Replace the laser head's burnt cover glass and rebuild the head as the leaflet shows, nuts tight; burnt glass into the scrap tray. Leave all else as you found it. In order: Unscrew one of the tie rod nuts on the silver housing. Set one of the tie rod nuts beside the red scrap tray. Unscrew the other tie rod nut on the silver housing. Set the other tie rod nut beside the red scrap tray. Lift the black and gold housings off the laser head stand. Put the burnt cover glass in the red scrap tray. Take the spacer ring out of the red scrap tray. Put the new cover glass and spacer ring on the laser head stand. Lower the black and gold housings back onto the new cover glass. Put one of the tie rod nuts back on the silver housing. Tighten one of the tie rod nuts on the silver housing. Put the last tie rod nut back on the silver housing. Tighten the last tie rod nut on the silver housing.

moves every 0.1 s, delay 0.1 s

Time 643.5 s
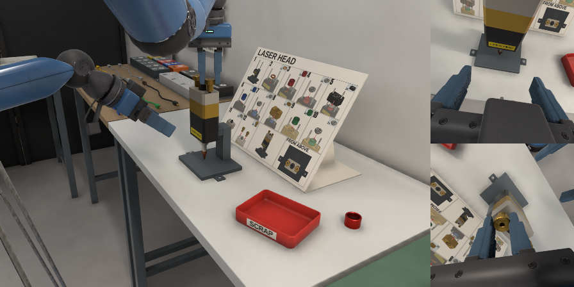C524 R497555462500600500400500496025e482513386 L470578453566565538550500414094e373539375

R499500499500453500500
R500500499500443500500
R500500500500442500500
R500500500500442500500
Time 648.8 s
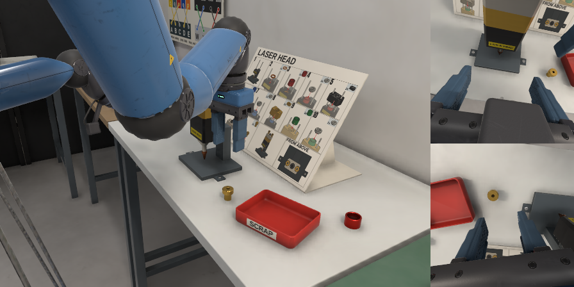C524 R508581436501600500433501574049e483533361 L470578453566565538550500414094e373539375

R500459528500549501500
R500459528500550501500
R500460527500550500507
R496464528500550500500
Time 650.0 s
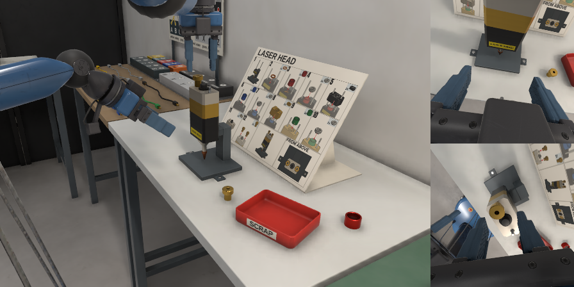C524 R491550474500600499599500517046e480499395 L470578453566565538550500414094e373539375

hold
hold
hold
R500506500
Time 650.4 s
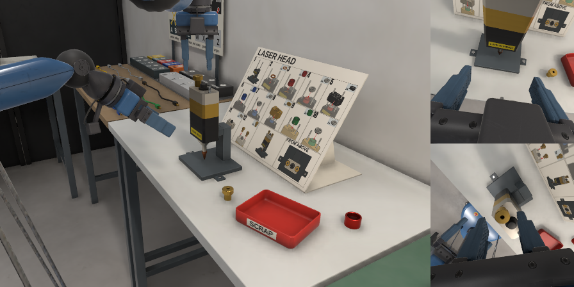C524 R490550475500600500600500509046e479498396 L470578453566565538550500414094e373539375

R500512501
R500514501
R501512500500500500470
R501508499
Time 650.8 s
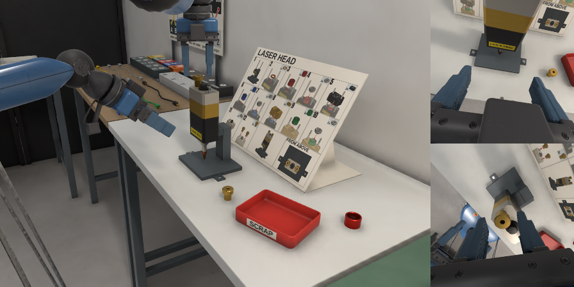C524 R490554475500600500600500509046e479498396 L470578453566565538550500414094e373539375

hold
hold
hold
hold
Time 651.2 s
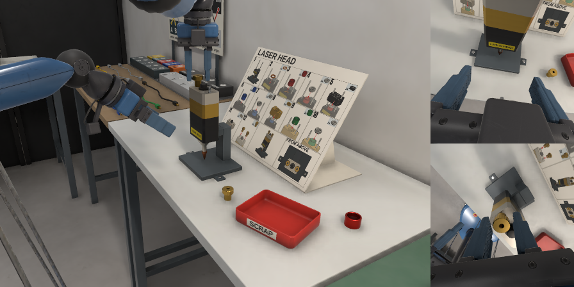C524 R490556475500600500600500509027e479499396 L470578453566565538550500414094e373539375

R500499501500496500500
R500499501500475500500
R500499501500453500500
R500499501500444500500
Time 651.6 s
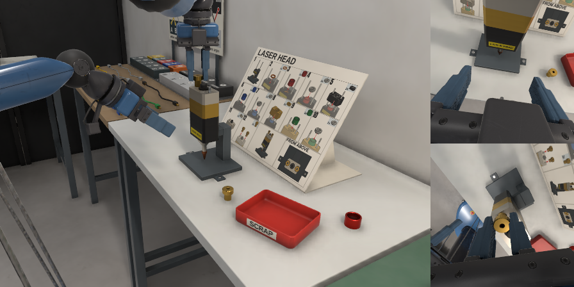C524 R490556475500600500597501525025e479498396 L470578453566565538550500414094e373539375

R500499501500442500500
R500499501500441500500
R500499501500441500500
R499499500500442500500
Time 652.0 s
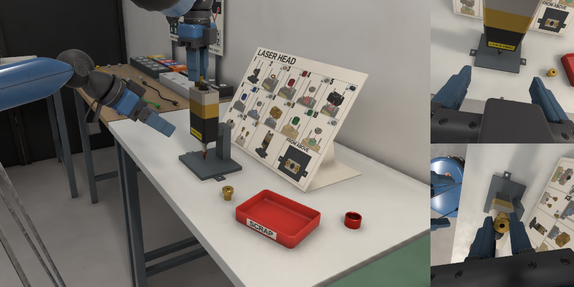C524 R490556475500600499542501591025e479498396 L470578453566565538550500414094e373539375

R499499500500442500500
R499499500500442500500
R499499500500442500500
R499499500500441500500
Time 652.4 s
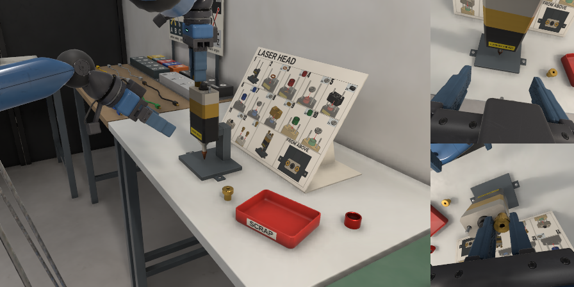C524 R490556476500600500455501589025e479498396 L470578453566565538550500414094e373539375

R499499500500442500500
R499499500500442500500
R499499500500442500500
R499499500500442500500
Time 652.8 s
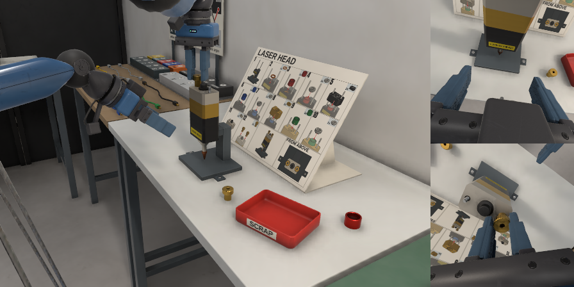C524 R490556476501600500402501520025e479498396 L470578453566565538550500414094e373539375

R500499500500441500500
R500499500500441500500
R500499500500442500500
R500499500500442500500
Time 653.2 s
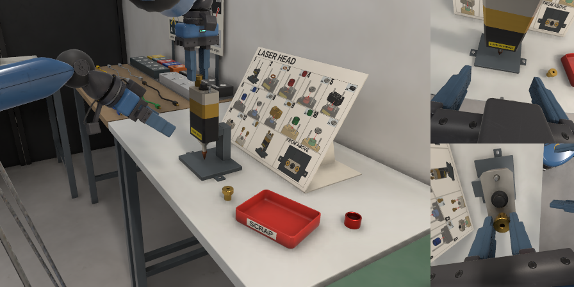C524 R489556476500600501423501436025e479498396 L470578453566565538550500414094e373539375

R500499500500442500500
R500499500500442500500
R500499500500442500500
R500499500500442500500
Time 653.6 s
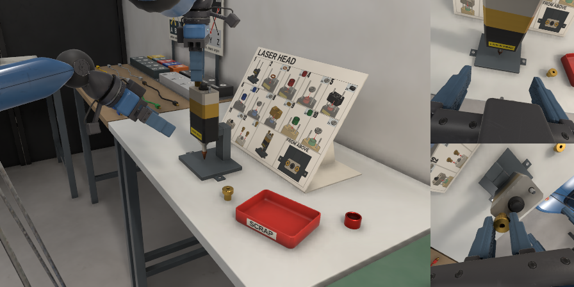C524 R489556475500600501502501400025e479498396 L470578453566565538550500414094e373539375

R500499500500442500500
R500499501500442500500
R500499501500445500515
R500499501500466500509
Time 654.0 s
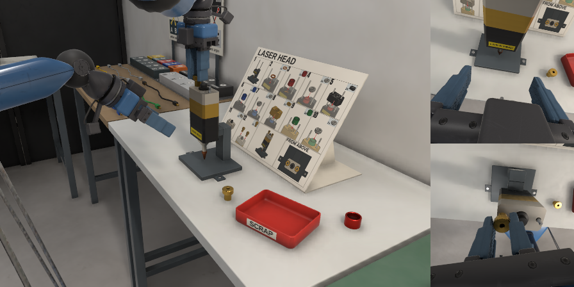C524 R489556475499600500579500439025e479498396 L470578453566565538550500414094e373539375

hold
hold
hold
R499500500500500500500
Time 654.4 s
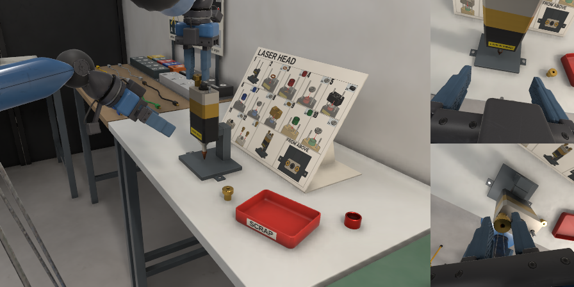C524 R490555475499600500594501466034e479498396 L470578453566565538550500414094e373539375

R500500499500504500500
R500500499500525500500
R500500499500547500500
R500500499500557500500
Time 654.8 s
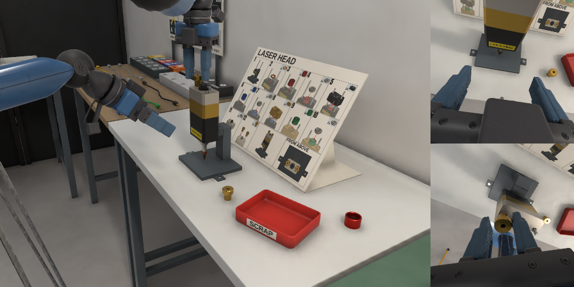C524 R489556476499600500587501451034e479498396 L470578453566565538550500414094e373539375

R500500500500558500500
R500500500500558500500
R500499500500558500500
R500499499500558500500
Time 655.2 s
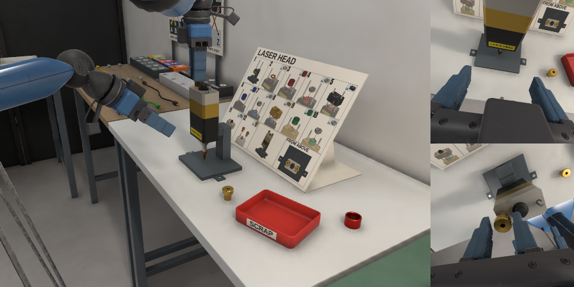C524 R489556476500600501517501401034e479498396 L470578453566565538550500414094e373539375

R500499499500559500500
R500500500500558500500
R500500500500558500500
R500500500500558500500
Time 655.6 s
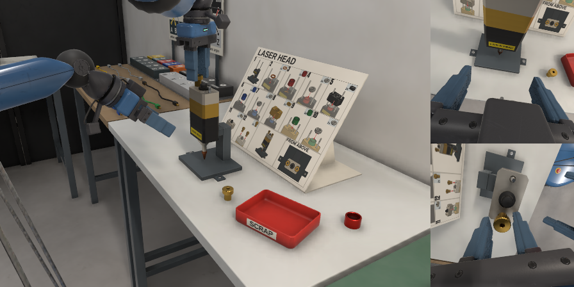C524 R489555476500600501433501425034e479499396 L470578453566565538550500414094e373539375

R500500500500558500500
R500500500500558501500
R499500500500558501500
R500499500500558500500
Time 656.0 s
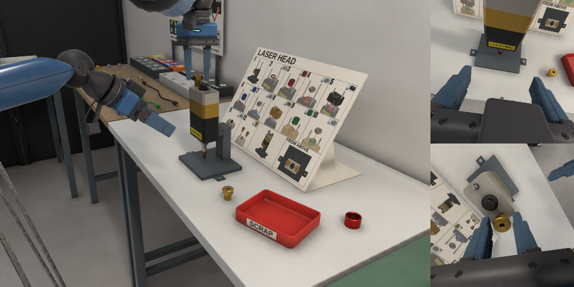C524 R489556476500600500400500505034e479498396 L470578453566565538550500414094e373539375

R500499499500558500500
R500500499500559500500
R500500500500559500500
R500499500500558500500
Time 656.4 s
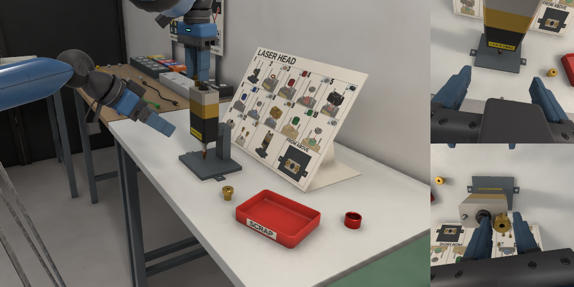C524 R490556476500600500442500582034e479498396 L470578453566565538550500414094e373539375

R500499500500558500500
R500500500500558500500
R500500500500558500500
R500500500500558500500
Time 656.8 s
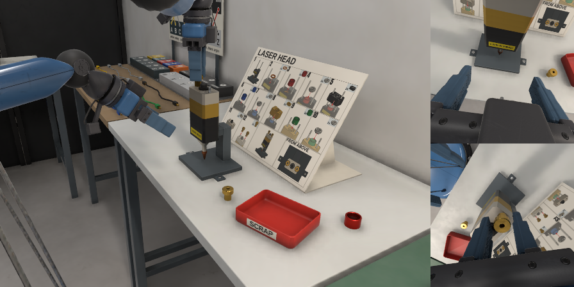C524 R490555476500600499528501596034e479498396 L470578453566565538550500414094e373539375

R500500500500558500500
R500500500500558500500
R500499500500554500500
R500499500500534500500
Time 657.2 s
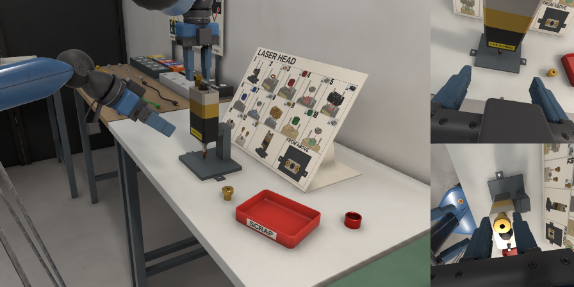C524 R490556475499600499592501538034e479498397 L470578453566565538550500414094e373539375

hold
hold
R500500500500500499500
hold
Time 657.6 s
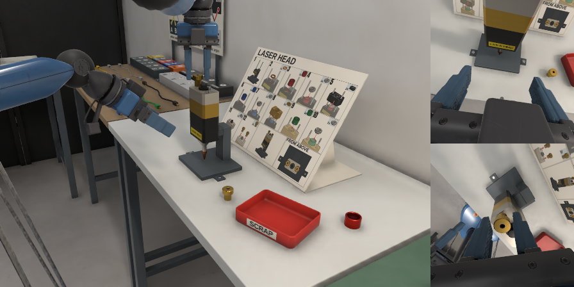C524 R490555475499600500600501509034e479498397 L470578453566565538550500414094e373539375

hold
R499500499500500500482
hold
R500500500
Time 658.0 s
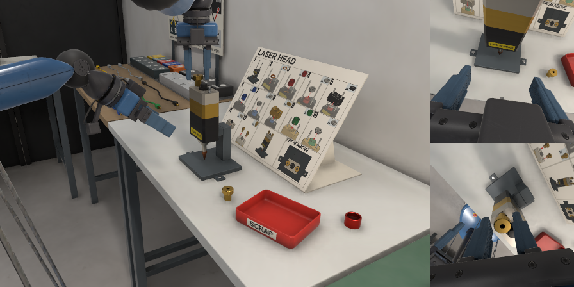C524 R489556475500600499600500509034e479498396 L470578453566565538550500414094e373539375

hold
R500499500
hold
R500499500500496501500
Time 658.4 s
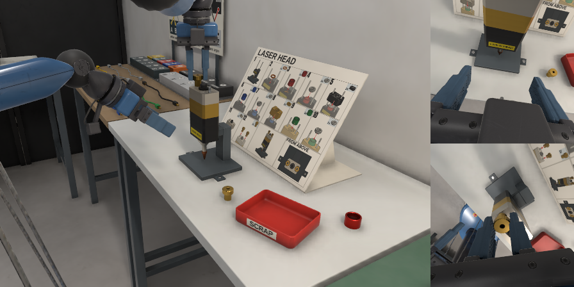C524 R490556475500600499600500509025e479498396 L470578453566565538550500414094e373539375

R500499500500475501500
R500499500501453500500
R500499500501444501500
R500499500500442500500
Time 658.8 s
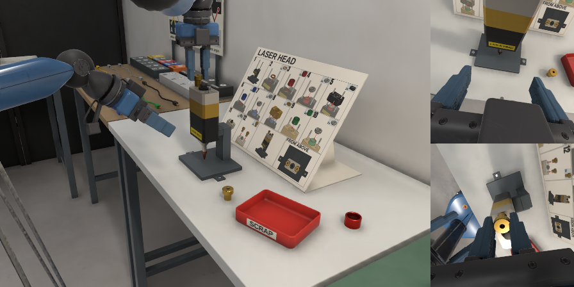C524 R490556475500600500589500545025e479498396 L470578453566565538550500414094e373539375

R500499500500441500500
R500499500500442500500
R500499500500442500500
R500499500500442500500
